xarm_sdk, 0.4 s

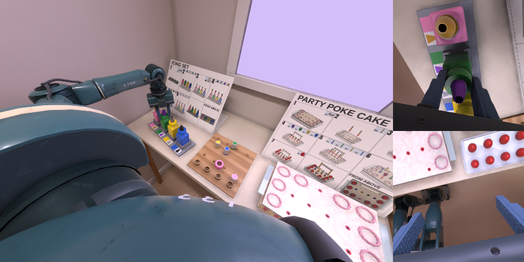R 300 -361 293, 0 0 -100, 0 -100 0, 110. L 400 496 111, 0 0 -100, 84 -54 0, 37. Base. Head 38 46. Camera 93 50 533, 55 43 -72, 62 -79 0
right.set_servo_cartesian([300.2, -360.9, 292.8, -180.0, 0.0, 0.0])
right.set_gripper_position(850)
left.set_servo_cartesian([400.4, 496.4, 110.8, -180.0, 0.2, 57.1])
left.set_gripper_position(283)
base.move(0.0, 0.0, 0.0)
head.move(38.0, 46.1)

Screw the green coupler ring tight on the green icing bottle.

right.set_servo_cartesian([300.3, -360.9, 292.7, -180.0, 0.0, 0.0])
left.set_servo_cartesian([401.0, 495.7, 110.8, -179.8, 0.2, 49.6])
left.set_gripper_position(209)
base.move(0.0, -0.2, 0.0)
head.move(37.9, 46.1)
